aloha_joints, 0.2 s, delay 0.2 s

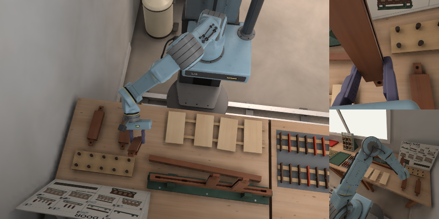R joints 12 50 -36 112 95 71 28, 581 -264 127, 76 14 -64, 11 -99 -8, 35. Torso joints 592. Base. Camera 940 -58 1287, -40 -8 -91, -14 99 -2
[0.202, 0.877, -0.637, 1.961, 1.651, 1.240, 0.483, 0.49, 0.592, 0.000, 0.000, 0.000]

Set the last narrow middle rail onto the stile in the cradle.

[0.039, 0.865, -0.547, 2.117, 2.070, 1.435, 0.133, 0.37, 0.593, 0.000, 0.000, 0.000]
